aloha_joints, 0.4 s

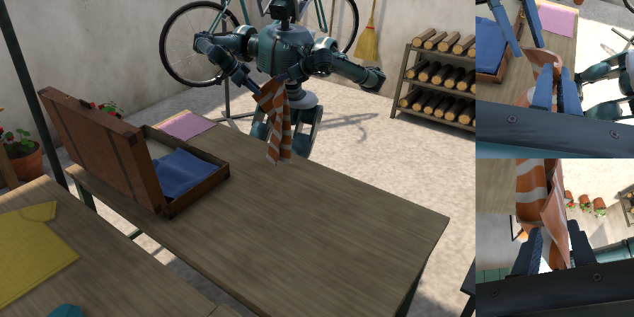R joints 106 7 -93 57 -33 81 -71, 477 99 374, -37 62 -70, -86 -52 -1, 32. L joints 90 57 -62 89 140 -88 -55, 442 181 426, -13 -83 -54, -99 16 0, 7. Torso joints 375. Base. Camera 1717 782 1013, -70 -44 -56, -52 85 -2
[1.574, 0.991, -1.089, 1.558, 2.444, -1.529, -0.953, 0.07, 1.852, 0.118, -1.631, 0.987, -0.569, 1.421, -1.246, 0.29, 0.375, 0.000, 0.000, 0.000]

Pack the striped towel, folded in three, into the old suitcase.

[1.574, 0.991, -1.089, 1.558, 2.445, -1.529, -0.954, 0.07, 1.847, 0.120, -1.633, 1.007, -0.573, 1.403, -1.240, 0.29, 0.375, 0.000, 0.000, 0.000]
